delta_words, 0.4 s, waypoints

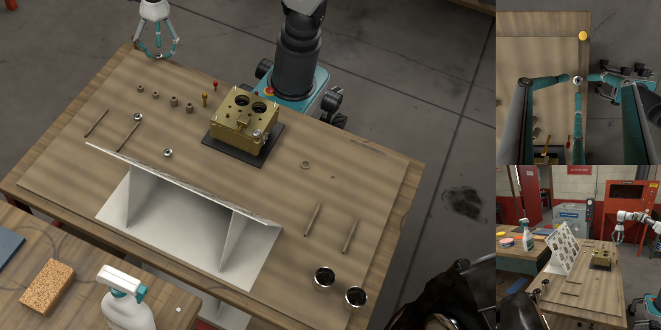R -185 1206 1211, 0 100 0, 83 0 56, 41, tips 0 -27 199, 23 13 199, -24 13 199. Base. Camera 1250, 5 83 56, 100 -7 0

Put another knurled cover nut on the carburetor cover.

R left 3 down 8 near 1 close 1t500500500i500500500m500500500 B500500500
